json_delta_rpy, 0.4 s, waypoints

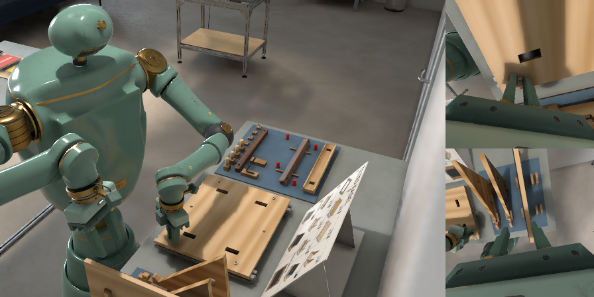R 471 -279 315, 26 5 -97, 27 -96 2, 45. L 374 4 51, -1 0 -100, 96 -29 0, 16. Base. Camera 1084 -680 1037, -51 65 -56, 78 63 2

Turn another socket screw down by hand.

{"right": {"position": {"x": 0.2, "y": 0.0, "z": -0.1}}, "left": {"position": {"x": 1.0, "y": 0.7, "z": -1.0}, "rotation": {"roll": 0.0, "pitch": 0.1, "yaw": 3.5}}, "base": {"forward": 0.1, "left": -0.1, "turn_left": 0.0}}
